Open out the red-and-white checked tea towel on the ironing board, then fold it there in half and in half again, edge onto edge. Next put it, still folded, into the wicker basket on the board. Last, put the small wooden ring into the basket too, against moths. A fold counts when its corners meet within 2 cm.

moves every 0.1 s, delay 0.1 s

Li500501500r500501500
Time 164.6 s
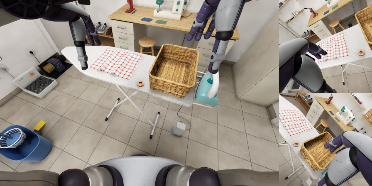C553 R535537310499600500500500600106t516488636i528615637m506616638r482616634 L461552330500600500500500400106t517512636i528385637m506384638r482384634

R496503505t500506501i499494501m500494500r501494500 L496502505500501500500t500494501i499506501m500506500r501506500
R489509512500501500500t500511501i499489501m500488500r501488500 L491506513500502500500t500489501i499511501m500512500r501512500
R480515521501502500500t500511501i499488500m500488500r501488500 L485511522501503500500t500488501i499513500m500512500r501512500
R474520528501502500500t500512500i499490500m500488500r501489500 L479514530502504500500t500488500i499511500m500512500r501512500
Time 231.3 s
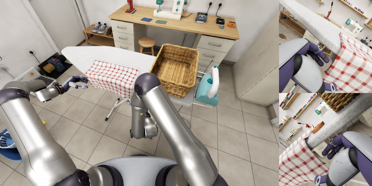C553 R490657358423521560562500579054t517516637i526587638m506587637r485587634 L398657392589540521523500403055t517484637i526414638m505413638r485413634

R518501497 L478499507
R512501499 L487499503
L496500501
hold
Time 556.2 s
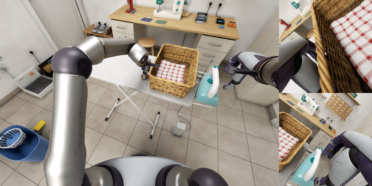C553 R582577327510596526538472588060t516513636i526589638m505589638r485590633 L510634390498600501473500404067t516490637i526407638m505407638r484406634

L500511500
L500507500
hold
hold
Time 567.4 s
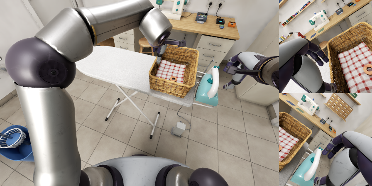C553 R582577327510596526538472588060t516513636i526589638m505589638r485590633 L519586374507598517482518403057t517485637i526412638m505412638r485412634

L448489503501495497500
L449492502501494497500
L448495502501493498500
L448497503500492498500
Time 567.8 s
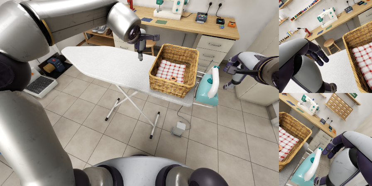C553 R582577327510596526538472588060t516513636i526589638m506589638r485590633 L496582375509598519491520403057t517485637i526412638m506412638r485412634

L448499504500492498500
L448500504501491498500
L449500503501491499500
L448500503501490499500
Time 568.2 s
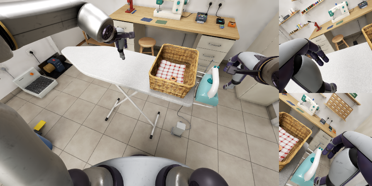C553 R582577327510596526538472588060t516513636i526589638m505589638r485590633 L474582377510597522504521402057t517485637i526412638m505412638r485412634

L448500503501490499500
L450500502501490499500
L453500503502490499500
L462500502502492500500
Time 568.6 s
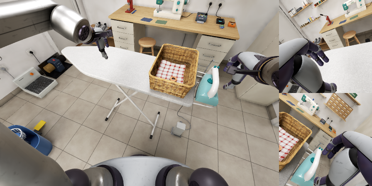C553 R582577327510596526538472588060t516513636i526589638m505589638r485590633 L452582378509596525519523405057t517485637i526412638m506412638r485412634

L473501501501495500500
L486500501500497500500
L495500501
hold
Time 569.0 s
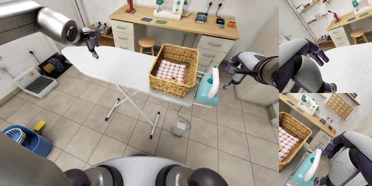C553 R582577327510596526538472588060t516513636i526589638m505589638r485590633 L444582379508596526524524406057t517485637i526412638m506412638r485412634

hold
hold
hold
hold
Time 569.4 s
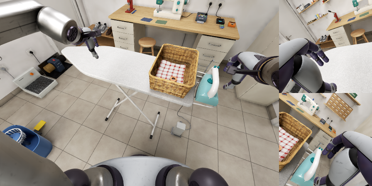C553 R582577327510596526538472588060t516513636i526589638m505589638r485590633 L444582379507596526524524406057t517485637i526412638m505412638r485412634

hold
hold
hold
hold
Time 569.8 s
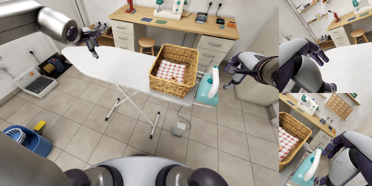C553 R582577327510596526538472588060t516513636i526589638m505589638r485590633 L444582379507596526524524406057t517485637i526412638m506412638r485412634

done
